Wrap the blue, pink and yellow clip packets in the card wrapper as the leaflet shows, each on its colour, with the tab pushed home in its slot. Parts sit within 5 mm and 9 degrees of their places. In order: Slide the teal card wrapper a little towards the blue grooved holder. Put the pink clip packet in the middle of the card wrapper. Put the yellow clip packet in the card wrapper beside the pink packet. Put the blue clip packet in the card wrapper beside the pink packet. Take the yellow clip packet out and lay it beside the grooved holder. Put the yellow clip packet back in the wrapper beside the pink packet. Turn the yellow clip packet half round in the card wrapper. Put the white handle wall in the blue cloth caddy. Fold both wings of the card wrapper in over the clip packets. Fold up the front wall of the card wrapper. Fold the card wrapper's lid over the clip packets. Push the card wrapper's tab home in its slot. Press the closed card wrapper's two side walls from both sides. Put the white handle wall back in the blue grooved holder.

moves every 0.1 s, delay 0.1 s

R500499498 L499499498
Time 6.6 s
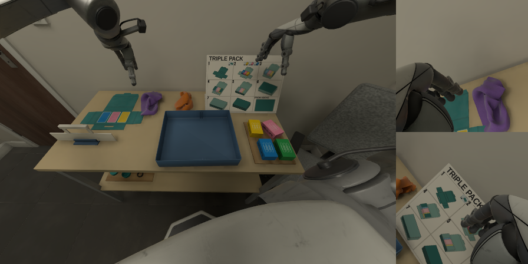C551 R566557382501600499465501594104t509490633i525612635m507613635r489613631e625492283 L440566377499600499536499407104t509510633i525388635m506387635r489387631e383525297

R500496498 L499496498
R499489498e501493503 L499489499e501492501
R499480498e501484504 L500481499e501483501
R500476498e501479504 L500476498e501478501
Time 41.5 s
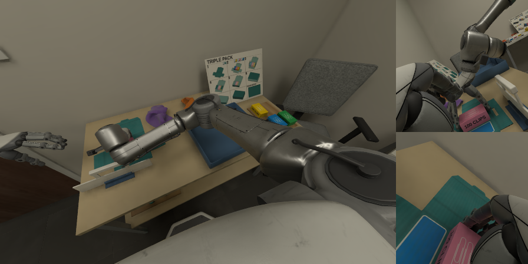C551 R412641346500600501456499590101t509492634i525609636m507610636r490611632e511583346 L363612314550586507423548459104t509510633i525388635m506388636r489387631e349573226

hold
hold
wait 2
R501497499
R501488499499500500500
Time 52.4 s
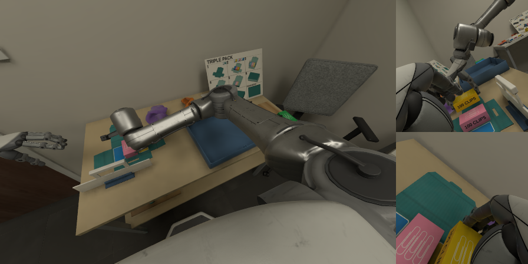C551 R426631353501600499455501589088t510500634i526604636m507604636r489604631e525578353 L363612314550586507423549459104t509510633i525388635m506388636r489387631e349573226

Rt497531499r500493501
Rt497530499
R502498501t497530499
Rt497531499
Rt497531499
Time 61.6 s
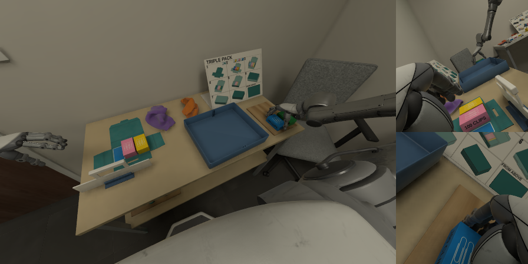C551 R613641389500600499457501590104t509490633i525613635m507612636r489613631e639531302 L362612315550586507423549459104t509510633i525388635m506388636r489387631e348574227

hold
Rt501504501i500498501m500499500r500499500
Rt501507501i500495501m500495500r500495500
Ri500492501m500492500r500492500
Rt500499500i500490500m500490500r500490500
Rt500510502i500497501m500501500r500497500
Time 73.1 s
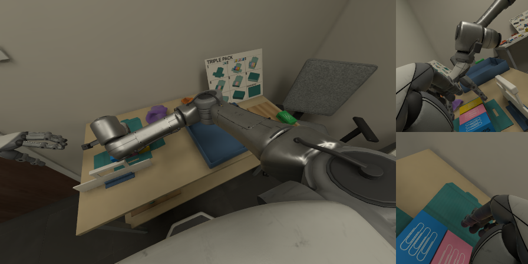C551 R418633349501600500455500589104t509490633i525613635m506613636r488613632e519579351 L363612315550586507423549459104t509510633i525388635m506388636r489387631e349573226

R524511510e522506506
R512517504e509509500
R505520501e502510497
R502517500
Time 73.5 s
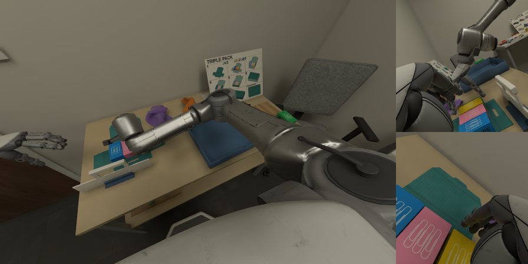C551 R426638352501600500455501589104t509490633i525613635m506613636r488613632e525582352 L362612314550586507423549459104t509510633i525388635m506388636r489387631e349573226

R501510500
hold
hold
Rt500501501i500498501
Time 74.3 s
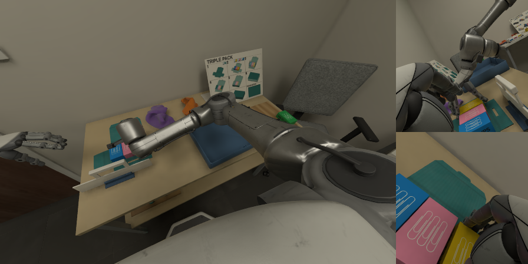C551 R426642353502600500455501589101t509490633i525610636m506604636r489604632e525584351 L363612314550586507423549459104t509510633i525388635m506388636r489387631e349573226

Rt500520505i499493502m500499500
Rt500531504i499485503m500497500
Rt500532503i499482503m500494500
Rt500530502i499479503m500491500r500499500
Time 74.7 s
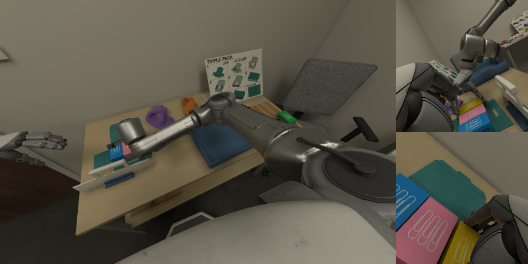C551 R426642353501600500455501589092t510499635i525608636m507606635r489607632e525584351 L362612315550586507423549459104t509510633i525388635m506388636r489387631e349573227

Rt499528501m500490500r500495501
Rt499528501r500494501
R501499500t498528501
R501498500t498528501
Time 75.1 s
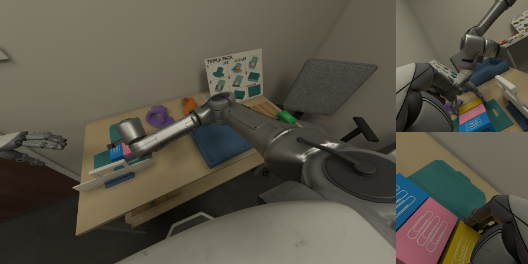C551 R426642353501600500455501589090t510499635i525606636m507605635r489605632e525584351 L363612315550586507423549459104t509510633i525388635m506388636r489387631e349573226

R499497500t498528501
R498497500t498528501
R498498500t498528501
R498499500t497527501
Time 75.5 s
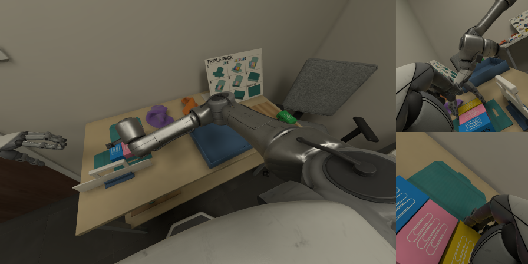C551 R425641353501600500455501589090t510499635i525606636m507604636r489605632e524584351 L363612314550586507423549459104t509510633i525388635m506388636r489387631e349573226

R499500500t497527501
Rt497527501
Rt497527501
Rt496527501
Rt496527501i500483502
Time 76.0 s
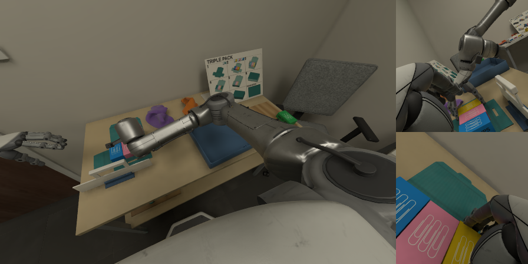C551 R425642353501600500455501589090t510498635i525605636m507604636r489605632e524584351 L363612314550586507423549459104t509510633i525388635m506388636r489387631e349573226

Rt496527501
Rt496526501i499485502
Rt498512501i499493501m500496500r500498500
Rt500500501i500501500m499500500r499500500
Rt500499500m500501500r500501500
Ri500501500m500501500r500501500
Rm500501500r500501500
Rt500501500i500501500m500502500r500502500
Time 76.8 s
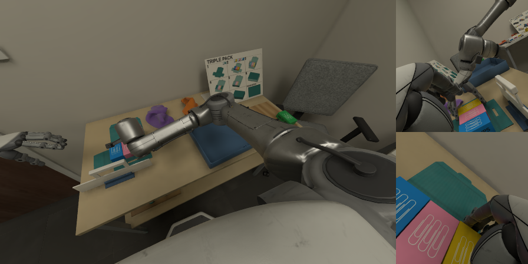C551 R425642353501600500455501589096t509495634i525608636m507606635r488606632e524584351 L363612314550586507423549459104t509510633i525388635m506388636r489387631e349573226

Rt500500501m500503500r500503500
Rr500503500
hold
hold
Ri500498500
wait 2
Rt500502500i500498501
Ri500500501
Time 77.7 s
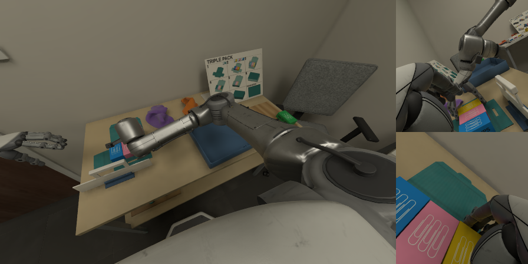C551 R425642353501600500455501589098t509495634i525608636m507609636r488609632e524584351 L363612314550586507423549459104t509510633i525388635m506388636r489387631e349573226

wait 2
Rt500503500
Rt501505501
Rt501504501
hold
Ri499497501
hold
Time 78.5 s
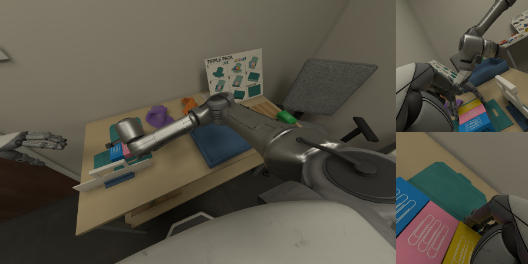C551 R425641353501600500455501589096t510496634i525609636m507609636r488609632e524584351 L363612315550586507423549459104t509510633i525388635m506388636r489387631e349573226

hold
Ri500496501
hold
Ri500496501
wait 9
Ri500496501
Ri500495501
hold
Ri499495501
Ri499495501
Ri499494501
Ri499493501
Ri500493501
Ri500493502
Ri500492502
Ri499491502
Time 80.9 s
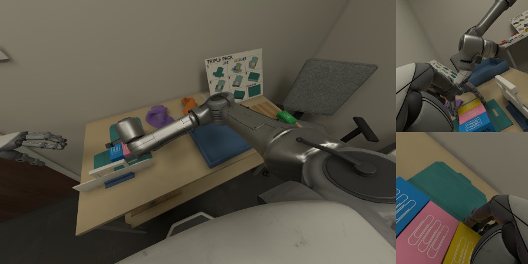C551 R425641353501600500455501589095t510496634i525605637m507609636r488609632e524584351 L363612314550586507423549459104t509510633i525388635m506388636r489387631e349573226

Ri499490502
hold
Rt501505501
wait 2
R501493499
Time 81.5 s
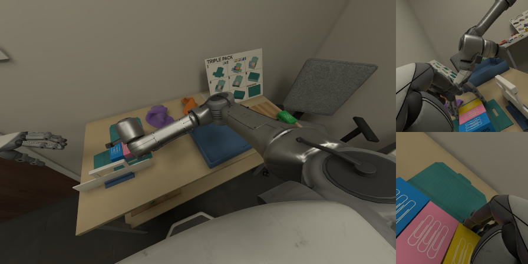C551 R425641353501600500455500589096t509494634i525604637m507609636r488609632e524584351 L363612314550586507423549459104t509510633i525388635m506388636r489387631e349573226

R501481499i499492501
R501467499
R500457500i499495501e497476507
R500451500i500496501e496471508
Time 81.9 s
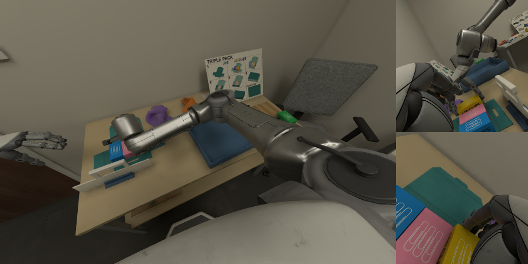C551 R425632353501600500455501589095t509494634i524601638m507609636r488609632e523578353 L363612314550586507423549459104t509510633i525388635m506388636r489387631e349573226

R500447500e495470507
R499451491500501500500e491474503
R495458478i500496500e483479499
R491472464e475488494
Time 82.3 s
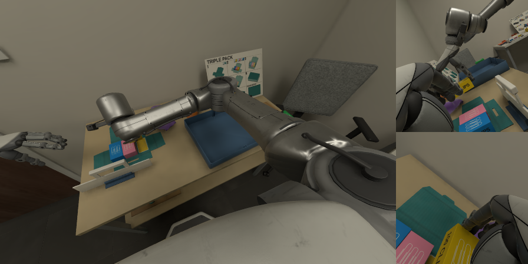C551 R424613351501600500456500590096t509494634i525603638m507609635r488609632e520568354 L363613314550586507423549459104t509510633i525388635m506388636r489387631e349574226

R488487455500501499500i499497500e470497488
R487495451i499496501e467497485
R487499449499501500500i499494502e466483486
R488500449e465467487
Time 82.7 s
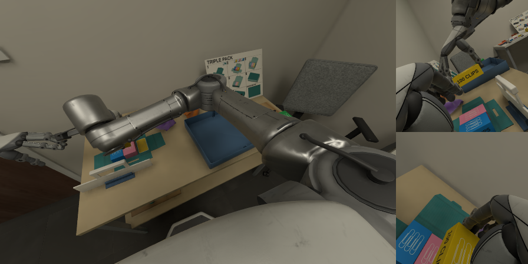C551 R419608332501600500457501590095t509495634i524603637m507609635r488609632e507564350 L363613314550586507423549459104t509510633i525388635m506388636r489387631e349574226

R488498450500501500500i500494501e464457484
R489499457i500495501e468461482
R492499466i500497500e474469484
R496500479e484482489
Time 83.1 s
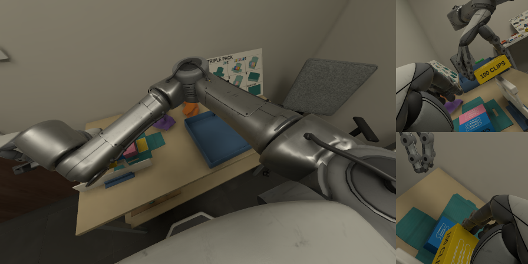C551 R413608313501600500458500591096t509494634i525603637m507609635r488609632e494548343 L363613315550586507423549459104t509510633i525388635m506388636r489387631e349574227

Ri499498500
hold
R502499500i499496501
hold
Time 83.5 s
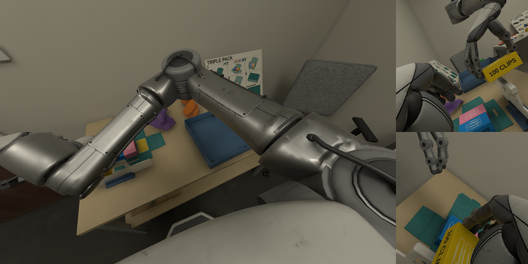C551 R412609310501600499458501591095t510496634i524604637m507609635r488609632e492547342 L363613315550586507423549459104t509510633i525388635m506388636r489387631e349574227

Ri500495501
hold
R501498499i500495501
hold
Ri500495501
hold
Ri499494501
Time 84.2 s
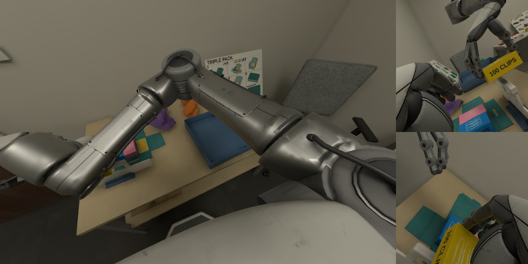C551 R412608309501600499458501591095t510495634i525603637m507609635r488609632e492546342 L363613315550586507423549459104t509510633i525388635m506388636r489387631e349574227

hold
hold
R501499499500501500500
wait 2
Ri500494501
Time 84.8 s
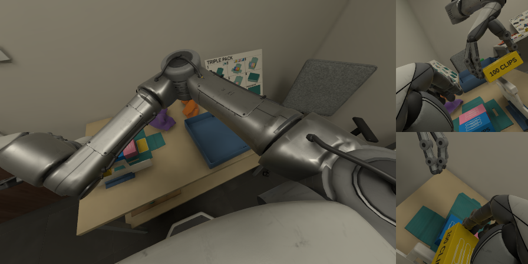C551 R412609309501600499459501591095t509495634i525603637m507609635r488609632e492547341 L363613315550586507423549459104t509510633i525388635m506388636r489387631e349574227

hold
hold
Ri499494501
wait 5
Ri499494501
hold
Ri500493501
hold
hold
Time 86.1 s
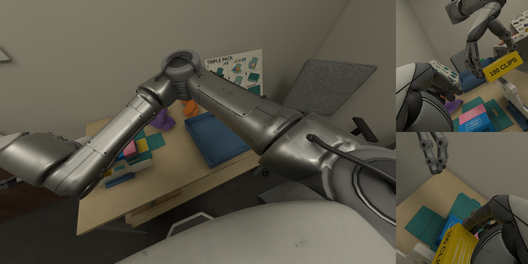C551 R412609309501600499459501591095t509494634i525602637m507609635r488609632e492547341 L363613315550586507423549459104t509510633i525388635m506388636r489387631e349574227

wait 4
Ri499493501
hold
hold
hold
Rt500502501i500503500m500498500r500500499
Rt500501501i500507499m500495500r500496499
Rt500501500i500507498
Rt500498500i500507498m500495500r500495500
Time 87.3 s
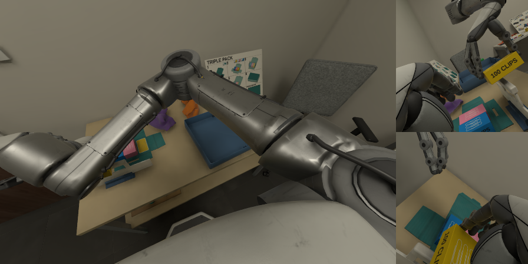C551 R412608309501600499458501591095t509495634i525606637m507605635r488607631e492547341 L363613315550586507423549459104t509510633i525388635m506388636r489387631e349574227

R503499503t500499500i500505499m500499500
R507499512t500514502i500496501m500496500
R511500522500499500500t500502500i501500500m500498500r500498500
R514499531t500500499i500498500m500498500r500498500
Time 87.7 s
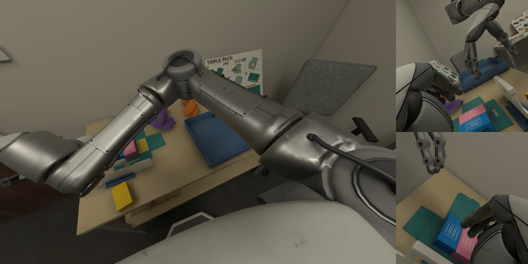C551 R414608313501600500458501591087t510501636i525607636m507601635r488603631e496547345 L363613315550586507423549459104t509510633i525388635m506388636r489387631e349574227

R516499535500499500500t500496498i500497499r500498500
R516499538t500501499i500492499e529497518
R516499538500499500500t501503500i500498499e530497517
R517499538t501504500i500498500e530498515
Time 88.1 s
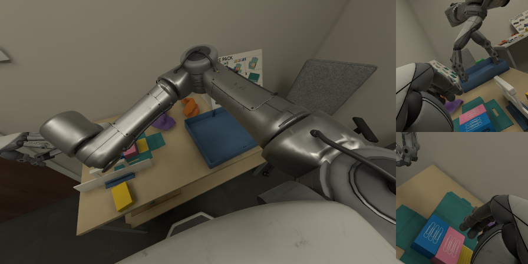C551 R419608328501600499457501590086t510499634i525601636m507600635r488601631e508545352 L363613315550586507423549459104t509510633i525388635m506388636r489387631e349574226

R517502538500499500500t500512501i500495501m500496500e530501514
R516506537t500499500i500499500m500500499e527504512
R513513533t500498500i500500499m500501500e522508510
R509522526i500502499e515514505 Le500504504
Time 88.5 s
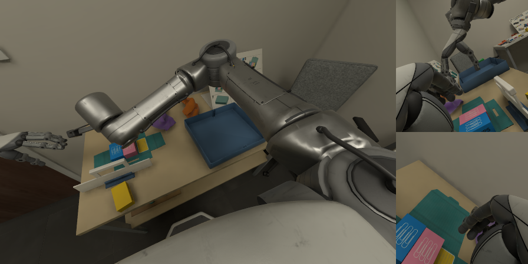C551 R426612346502600499456502590081t511502634i525600635m507600635r488601631e520547357 L362613314550586507423549459104t509510633i525388635m506388636r489387631e349574226

R504529519e507520502
R500531514501500501500e502522500
R499533508e498523498
R499530506
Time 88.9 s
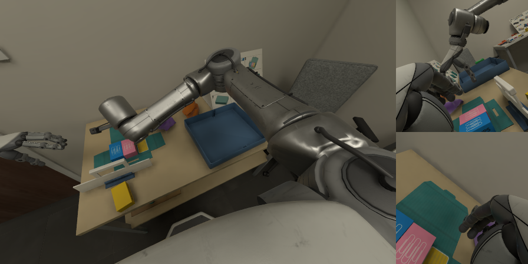C551 R427622352502600500456501590083t511502634i525600635m507601635r488601631e522554357 L363612314550586507423549459104t509510633i525388635m506388636r489387631e349573226

R499522504
R500512501
R501502500
hold
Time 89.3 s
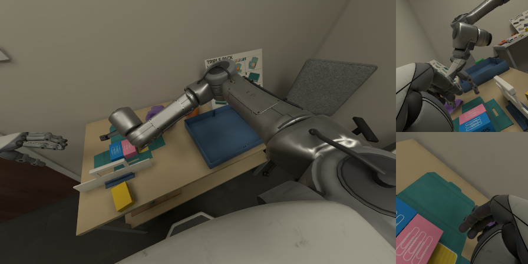C551 R426631354501600500456501590083t511502634i525600635m507600635r488601631e521559356 L363613314550586507423549459104t509510633i525388635m506388636r489387631e349573226

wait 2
Rt500498500i500502501m500501500r500496500
Rt499494500i500506501m500505500r499479495
Rt499491500i500506501m500509500r499452476
Rt499491499i500506500m500510500r500450451
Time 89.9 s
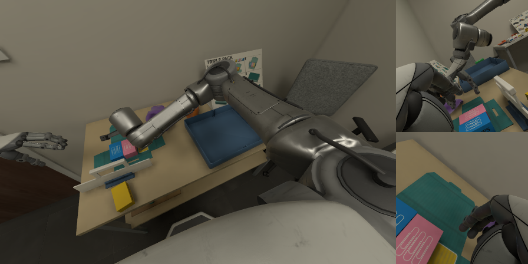C551 R426631354501600500456501590095t510495634i525607636m507606636r487573623e522559356 L363612314550586507423549459104t509510633i525388635m506388636r489387631e349573226

Ri501506499m500507500r502470450
Rr502491472
hold
Rr500500495
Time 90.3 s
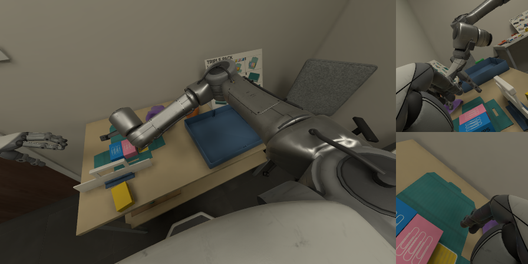C551 R426631354501600500456501590104t509490633i526612635m507612636r489543576e522559356 L363612314550586507423549459104t509510633i525388635m506388636r489387631e349573226

R501495499
R502484498
R503470496
R503457491e500472502
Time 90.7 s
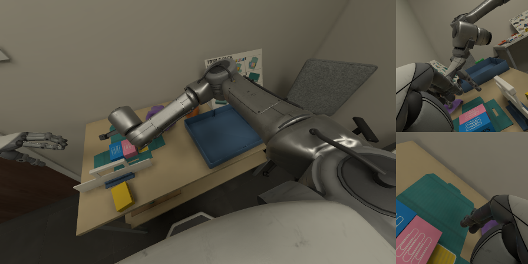C551 R426627353501600500456501590104t509490633i526612635m507612636r489543572e522556357 L363613314550586507423549459104t509510633i525388635m506388636r489387631e349573226

R503454482500499499500e496468500
R502463467502498496500e485472495 Le501502503
R501476454503497493500e473479490
R500488446504496492500e464486485
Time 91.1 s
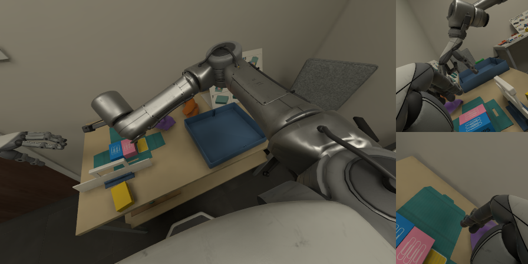C551 R427610343504600502454500589104t509490633i526612635m507613636r489543571e517544355 L362612314550586507423549459104t509510633i525388635m506388636r489387631e349573226

R500494444504496492500e462489482
R501497443504496492500
R501499442504496492500e456481473
R500497442504496492500e452461464
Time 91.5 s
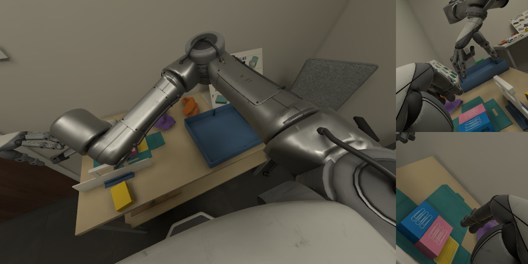C551 R427606321514599508449500586104t509490633i526612635m507613636r489543571e500536347 L363611315551586507423549459104t509510633i525388635m506388636r489387631e349572226

R500501442504496492500e452465458
R497508445504496492500e454475453
R492516451504497493500e456489452
R487527460504498494500e460509456
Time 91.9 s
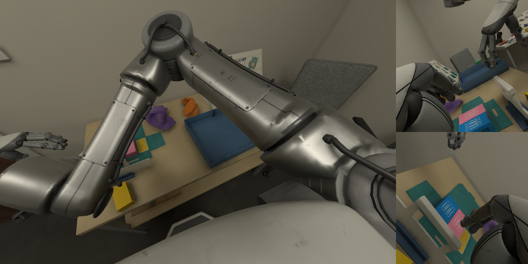C551 R426610298524596516444500583104t509490633i526612635m507613636r489543571e481526328 L363612315550586507423549459104t509510633i525388635m506388636r489387631e349573227

R484534470503499495500e466524462
R486532479502500496500e476527473
R490523486502500498500e485527483
R496511493
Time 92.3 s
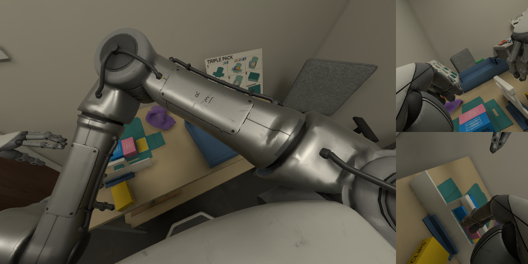C551 R420624286532592521444500583104t509490633i526612635m507613636r489543571e470536315 L363612315550586507423549459104t509510633i525388635m506388636r489387631e350574227

R500503498500500500500
hold
hold
hold
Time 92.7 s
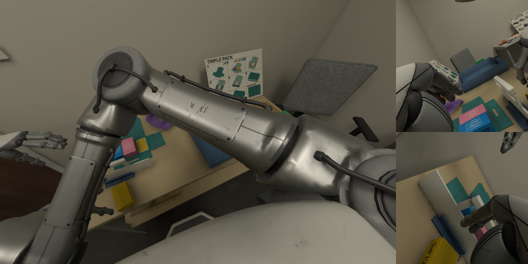C551 R419624285532592521444501583104t509490633i526612635m507613636r489543571e469537315 L363612315550586507423549459104t509510633i525388635m506388636r489387631e349573227

R501499499
R501499500
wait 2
R504509502
R506519505
R507524506
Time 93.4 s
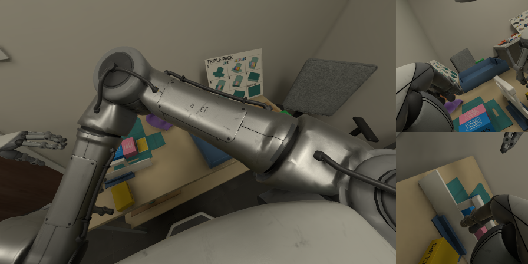C551 R420627286532592521444501583104t509490633i526612635m507613636r489543571e470540316 L363612315550586507423549459104t509510633i525388635m506388636r489387631e349573227

R508523506500499501500e503521508
R507519505e506529511 Le500499503
R507517504e508532511
R507516503e508532509
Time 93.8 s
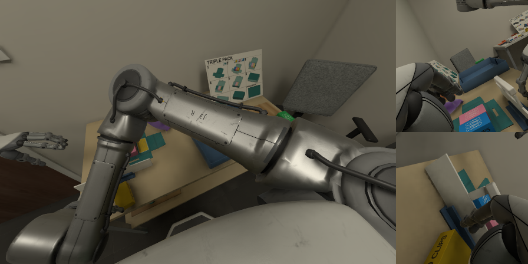C551 R422637289531593521443500582104t509490633i526612635m507613636r489543571e472551320 L363612315550586507423549459104t509510633i525388635m506388636r489387631e349573227

R506514503e508527508
R504509502e505518504
hold
hold
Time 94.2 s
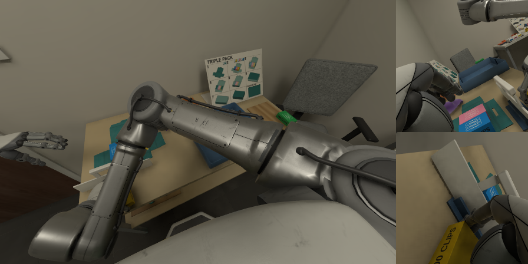C551 R424642290531593521443500582104t509490633i526612635m507613636r489543571e474558321 L363613315550586507423549459104t509510633i525388635m506388636r489387631e349573227

hold
Rt500503501i500499501m500498500
Rt501507501i500495501m500495500
Rt502509501i500492501m500492500
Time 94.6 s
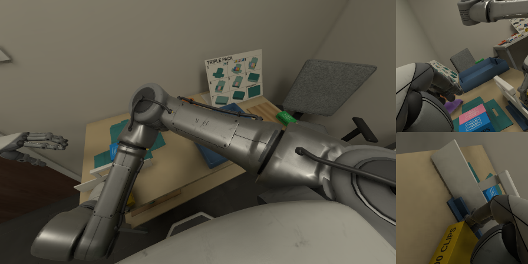C551 R424642290531593521443500582101t509493634i526610636m507610636r489543571e474559322 L363613315550586507423549459104t509510633i525388635m506388636r489387631e349573227

Rt500499500i500495500m500490500
Rt499504501i500499500m500499500
Rt500519503i499495502m500496501r500500497
Rt501534502i499488502m500492500
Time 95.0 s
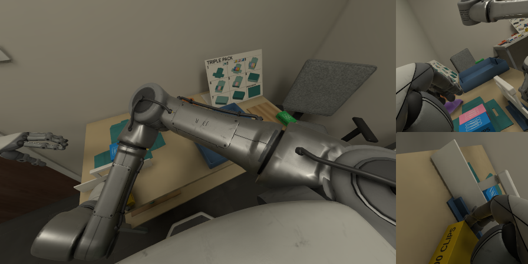C551 R424642290531593521443500582096t509494634i526606636m507605636r489543571e474559322 L363613315550586507423549459104t509510633i525388635m506388636r489387631e349573227

Rt500533502i499483503m500488500r500500497
Rt500529500i499481502m500486499r500500497
Rt499528500m500486499r500500497
Rt499528500r500500497
Rt499529500r500501497
